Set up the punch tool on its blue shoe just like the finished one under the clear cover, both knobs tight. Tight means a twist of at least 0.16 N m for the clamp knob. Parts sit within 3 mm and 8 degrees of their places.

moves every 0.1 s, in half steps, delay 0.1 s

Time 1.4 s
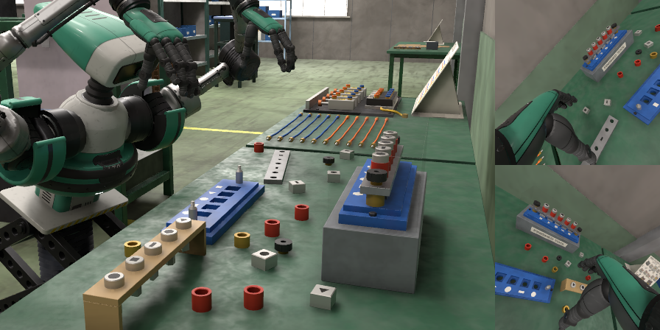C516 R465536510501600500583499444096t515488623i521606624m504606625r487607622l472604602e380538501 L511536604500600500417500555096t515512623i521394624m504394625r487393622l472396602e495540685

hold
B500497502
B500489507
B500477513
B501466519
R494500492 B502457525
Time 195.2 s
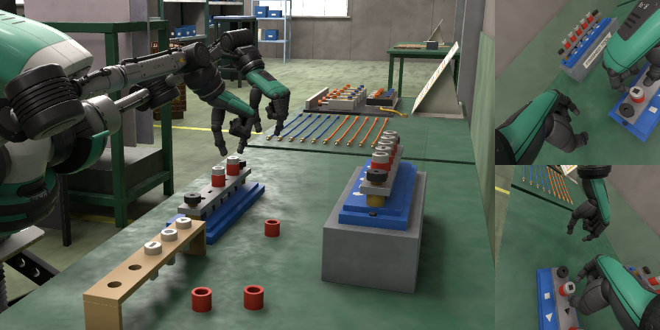C516 R493574557500600500585499553015t515526624i515567625m507545563r490543556l478542551e423538476 L513571587500600500421500562022t515479624i515427625m507457574r490460566l479461560e440557656

R494494411499504502500i500506500m500498508r500498507l501498506
R492502397499504502500m499500506r500500504
R491508396500504500500m499501504r500500504l500500503
R492510397500504500500l500500502e461516431
R492510397499504502500r500500502l500500502e459516437
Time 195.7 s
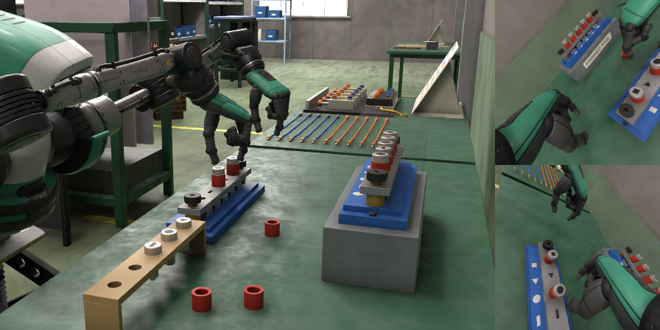C516 R491573532501600500587499550025t515519624i515575625m506544573r490541563l478540557e416540458 L513571587500600500421500562022t515479624i515427625m507457574r490460566l479461560e440557656

R492508397499504502500t500499501m500500501e459518443
R491508396499504502500r500499501e458524444
R491512396499504502500r500499501e457526448
R494510396500504500500e458526454
R494510396500504500500e458524460
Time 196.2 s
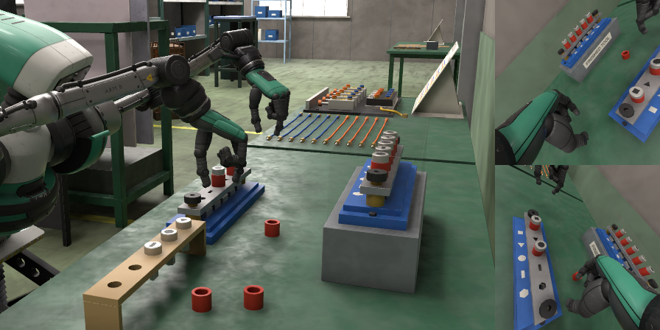C516 R489576504500600500589500546026t515518625i515575625m506543574r490540565l479539559e404546442 L513571587500600500421500562022t515479624i515427625m507457574r490460566l479461560e440557656

R492508397499504502500e461524465
R492508397499504502500e463524469
R492510397500504500500e463524472
R492510397500504500500e465520476
R494508396499504502500
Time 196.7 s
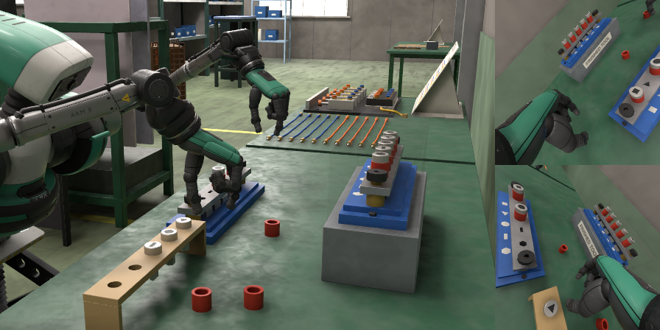C516 R487579476500600500590500543026t515518625i515575625m506543574r490540566l479539559e393553433 L513571587500600500421500562022t515479624i515427625m507457574r490460566l479461560e440558656

R492508397499504502500
R492512397500504500500
R493514400500504500500
R491520404499504502500e481512492
R495526425499504502500
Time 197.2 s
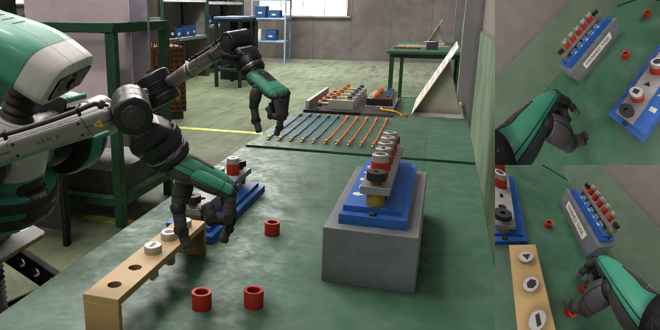C516 R486583448500600500592500540026t515518625i515575625m506543574r490540566l479539559e386558428 L513571587500600500421500562022t515479624i515427625m507457574r490460566l479461560e440557656

R495532449
R498532475498502499500
R499526492
hold
hold
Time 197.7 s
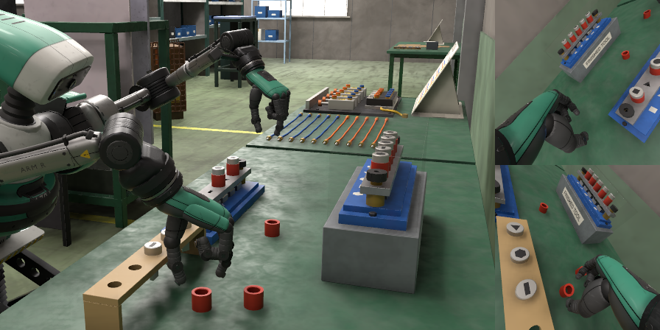C516 R485590438500600499593501538026t515518625i515575625m506543574r490540566l479539559e383562426 L513571587500600500421500562022t515479624i515427625m507457574r490460566l479461560e440557656

hold
R500514500t500503499i500498500
R502530501t501508499i501494499m500500499r500500499l500500499
R499534502503500500500t500506500i500495500m500500501r500500501l501500500
R499526502t500509500i500491500m500500501
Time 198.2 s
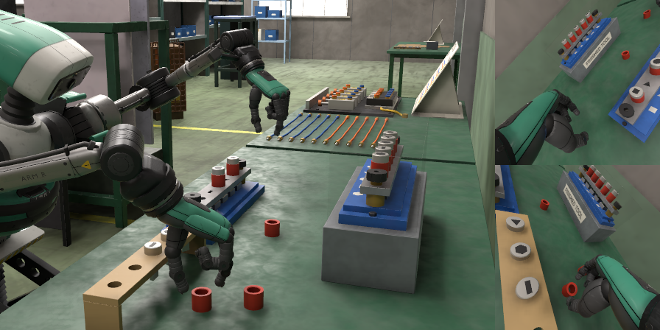C516 R485594438500600500592500538020t515523624i516572625m506543573r490540565l478539559e382563426 L513571587500600500421500562022t515479624i515427625m507457574r490460566l479461560e440557656

R500518500t500503500i500495500m500500501l500500501
R500510500t500504500i500496500
Rt500501500
Rt501508498i501492498m500500498r500500498l500500499
Rt501514496i502485496m500500497r500500497l501500497
Rt501516495i502484495m500500497
R499488502t501516495i502484495m500500497r500500497l501501497
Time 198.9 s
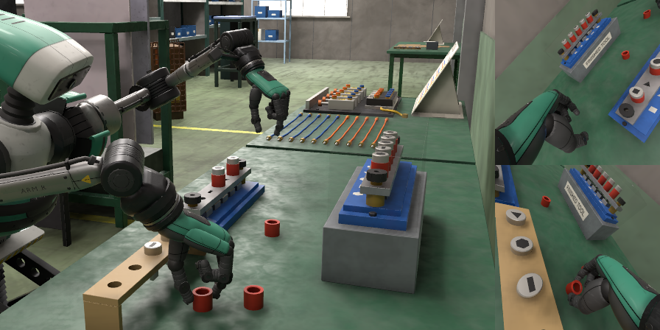C516 R485598438500600501593500538011t515528624i516566625m506543573r490540565l479539559e382565426 L513571587500600500421500562022t515479624i515427625m507457574r490460566l479461560e440557656

R501478506i502484495m500500497r500500497l501500498
R514474527m500500497l500500498
R526474550m500500497r500500497l500500498e529478512
R536474575e540472518
R544474591m500500497r500500497l500501498e549474523
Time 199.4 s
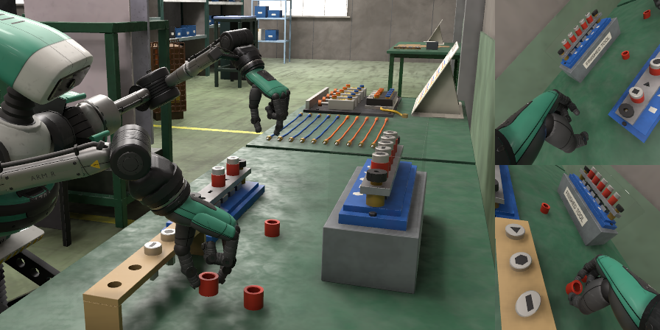C516 R488593444500600501593500538010t515529624i516566625m506543568r491540561l479540555e385562427 L513571587500600500421500562022t515479624i515427625m507457574r490460566l479461560e440557656

R546476598498500499500e555476528
R541476597m500500497r499501498l500501498e554474532
R530472601e544472532
R518472603e541474532
R498470605m500501499r500501499l500501499e528474526
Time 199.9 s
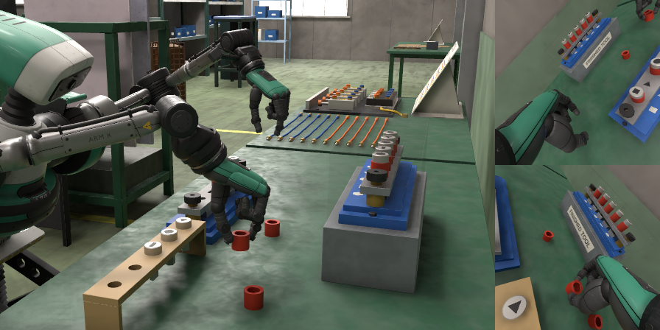C516 R499587470500600500593500538010t515529624i516566625m506543564r490541557l479541552e398555435 L514571587500600500421500562022t515479624i515427625m507457574r490460566l479461560e440557656

R482472602e518472523
R465472598e503470515
R453476596m500501499r500501499
R447472591
R442476587
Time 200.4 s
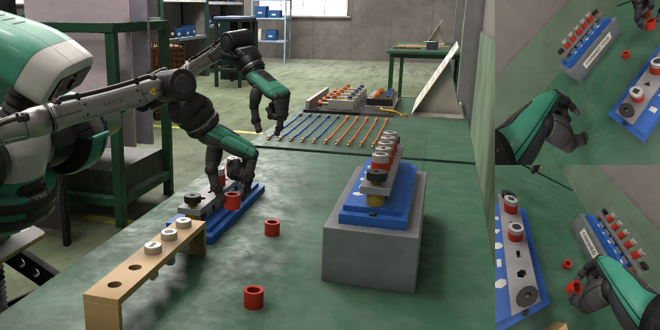C516 R493579497500600500593500538011t515529624i516566625m506545563r490542556l478542551e402547440 L514571587500600500421500562022t515479624i515427625m507457574r490460566l479461560e440557656

R446482577
R457490563e500478513
R471508544e499484510
R484522523
R494528508
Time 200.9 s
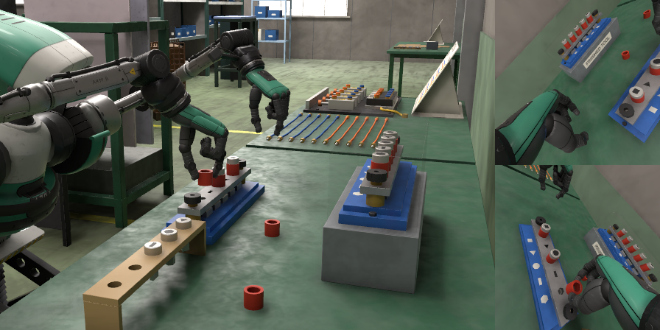C516 R480576516501600500592499538011t515529624i516566625m506545562r490542556l478542551e402541443 L513571587500600500421500562022t515479624i515427625m507457574r490460566l479461560e440557656

R497522500
R498514499
hold
R499500502
hold
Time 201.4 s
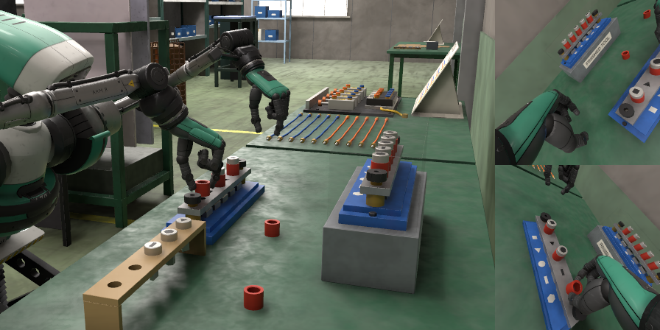C516 R480581517500600500592500538011t515529624i516566625m506545562r490542556l478542551e402543443 L513571587500600500421500562022t515479624i515427625m507457574r490460566l479461560e440557656

hold
R497500500
R496502502
R497506500
R500508500t501512497i501488497r500501500
R500506500t500504499i500496499
